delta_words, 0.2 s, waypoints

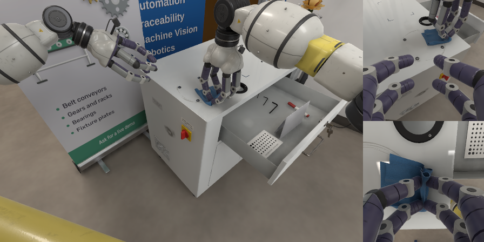R 158 520 669, 0 100 0, 63 0 -78, 0, tips 29 -11 235, 29 14 235, -29 12 235, -29 -13 234. L -142 419 727, 81 58 12, 15 0 -99, 40, tips 29 33 235, 29 -33 234, -29 -33 234, -29 33 235. Camera 1400, 0 71 70, 100 0 0

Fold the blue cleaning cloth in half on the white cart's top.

R up 2 open 27t501483501i500515500m500517500r500484501 L right 1 up 1 away 1 open 1t500500500m500500500r500501500
